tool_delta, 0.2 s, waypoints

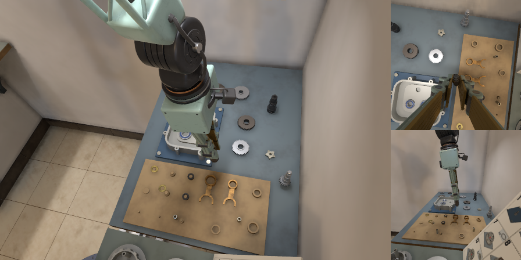R -15 600 318, 15 99 -4, -23 -1 -97, 15. Camera 733, -8 84 53, 100 10 0

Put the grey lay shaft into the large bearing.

R456467494501498500492
